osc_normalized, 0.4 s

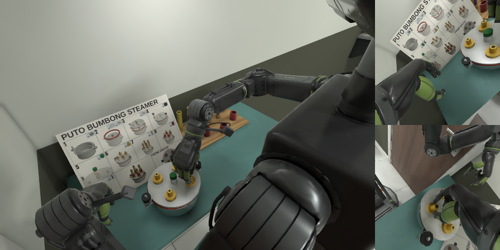R 317 115 945, 0 0 -100, -27 96 0, 9, tips 8 30 125, 23 64 126, 6 45 69, -10 41 62, -22 41 56. L 369 369 972, 0 0 -100, -93 36 0, 41, tips 15 -19 124, 23 -75 125, 6 -75 125, -10 -40 66, -22 -39 60. Base. Camera 11 356 1470, 61 -49 -62, -66 -75 -6

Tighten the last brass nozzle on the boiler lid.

[0.000, 0.000, 0.000, 0.000, 0.000, 0.000, 1.00, 0.057, 0.082, -0.003, -0.025, -0.085, -0.019, 0.000, 0.000, 0.000, 0.000, 0.000, 0.000, 0.000, 0.000, 0.000, 0.000, 0.000, 0.000, 0.000, 0.000, 0.000, 0.15, 0.000, 0.000, 0.000, 0.000, 0.000, 0.000, 0.000, 0.000, 0.000, 0.000, 0.000, 0.000, 0.000, 0.000, 0.000, 0.000, 0.000, 0.000]
